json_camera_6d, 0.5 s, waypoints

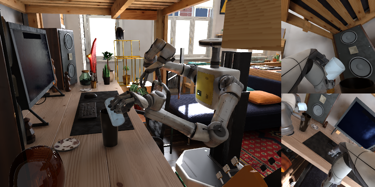R 71 -53 1190, 0 96 27, -97 7 -23, 104, tips 9 -10 133, 25 112 135, 7 113 135, -11 113 131. L -106 68 773, -77 55 -31, 13 62 78, 43, tips 14 -20 134, 25 -79 135, 7 -79 135, -11 -79 131. Camera 456, 0 -96 -26
{"right": {"position": [0.071, -0.053, 1.190], "rotation": [0.239, 0.257, -0.936, -0.971, 0.068, -0.230], "gripper": 0.104, "thumb": [0.009, -0.010, 0.133], "index": [0.025, 0.112, 0.135], "middle": [0.007, 0.113, 0.135], "ring": [-0.011, 0.113, 0.131]}, "left": {"position": [-0.106, 0.068, 0.773], "rotation": [-0.622, -0.558, 0.549, 0.130, 0.617, 0.776], "gripper": 0.043, "thumb": [0.014, -0.020, 0.134], "index": [0.025, -0.079, 0.135], "middle": [0.007, -0.079, 0.135], "ring": [-0.011, -0.079, 0.131]}}

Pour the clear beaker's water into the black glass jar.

{"right": {"position": [0.071, -0.053, 1.190], "rotation": [0.240, 0.256, -0.937, -0.971, 0.066, -0.230], "gripper": 0.104, "thumb": [0.009, -0.010, 0.133], "index": [0.025, 0.112, 0.135], "middle": [0.007, 0.113, 0.135], "ring": [-0.011, 0.113, 0.131]}, "left": {"position": [-0.106, 0.066, 0.774], "rotation": [-0.629, -0.502, 0.594, 0.157, 0.666, 0.729], "gripper": 0.028, "thumb": [0.013, -0.043, 0.129], "index": [0.024, -0.067, 0.132], "middle": [0.006, -0.073, 0.134], "ring": [-0.011, -0.076, 0.131]}}
